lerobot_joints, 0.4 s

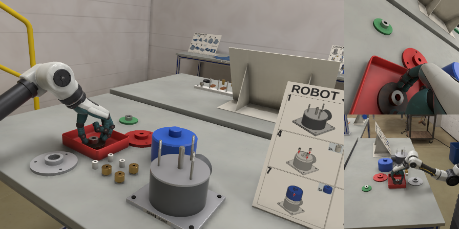R joints 27 4 95 -5 -83 14, 564 -281 28, 0 0 -100, 96 -27 0, 41, tips 14 19 124, 23 75 126, 7 75 125, -10 41 65, -22 40 58. Torso joints 335. Base. Camera 79 -900 387, 77 54 -33, 60 -80 8
{"j1.pos": 26.5, "j2.pos": 4.0, "j3.pos": 95.0, "j4.pos": -5.4, "j5.pos": -83.1, "j6.pos": 14.0, "grip.pos": 43, "thumb_x.pos": 14.5, "thumb_y.pos": 18.7, "thumb_z.pos": 124.1, "index_x.pos": 23.3, "index_y.pos": 75.1, "index_z.pos": 125.7, "middle_x.pos": 6.7, "middle_y.pos": 74.6, "middle_z.pos": 124.9, "ring_x.pos": -9.8, "ring_y.pos": 40.6, "ring_z.pos": 65.1, "little_x.pos": -21.6, "little_y.pos": 39.7, "little_z.pos": 58.3, "t1.pos": 335.2, "forward.pos": 0.0, "left.pos": 0.0, "turn_left.pos": 0.0}

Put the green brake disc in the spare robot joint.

{"j1.pos": 27.6, "j2.pos": 4.1, "j3.pos": 96.1, "j4.pos": -5.3, "j5.pos": -85.2, "j6.pos": 13.7, "grip.pos": 42, "thumb_x.pos": 14.6, "thumb_y.pos": 18.8, "thumb_z.pos": 124.1, "index_x.pos": 23.3, "index_y.pos": 75.2, "index_z.pos": 125.7, "middle_x.pos": 6.5, "middle_y.pos": 73.9, "middle_z.pos": 124.9, "ring_x.pos": -9.8, "ring_y.pos": 40.6, "ring_z.pos": 65.9, "little_x.pos": -20.6, "little_y.pos": 38.7, "little_z.pos": 59.5, "t1.pos": 335.2, "forward.pos": 0.0, "left.pos": 0.0, "turn_left.pos": 0.0}
